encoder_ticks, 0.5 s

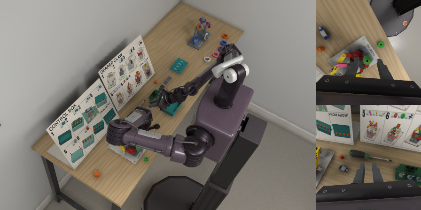R joints 34 72 -90 120 14 -37 -110, 434 -216 117, 69 17 -71, 23 -97 -1, 19. L joints 89 16 -125 106 -55 -10 -136, 359 56 101, 0 0 -100, -74 67 0, 47. Torso joints 862. Base. Camera 35 914 1674, 18 -58 -79, -88 -45 13
2433,2862,1021,3411,2203,1621,802,19,3063,2233,620,3252,1418,1935,505,47,862,0,0,2048

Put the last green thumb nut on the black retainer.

2433,2862,1021,3410,2202,1621,802,19,2991,2280,714,3323,1316,1854,1094,47,862,0,0,2048
